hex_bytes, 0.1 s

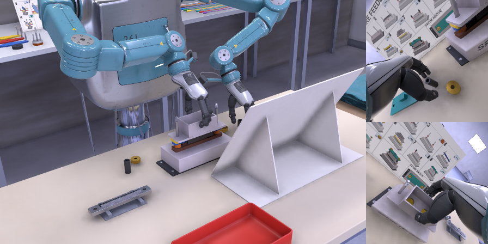R 21 583 1203, 0 100 0, 56 0 -83, 53, tips 15 12 124, 24 80 125, 7 80 125. L 168 683 1365, 1 100 0, -67 0 74, 49, tips 15 -15 124, 24 -78 125, 6 -79 126. Base. Camera 713, -1 44 90, 100 3 0

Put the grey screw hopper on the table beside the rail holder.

8008017A78008008009A68008008008008008008008008008008008008008008007CC800800800800800800800800800800800800
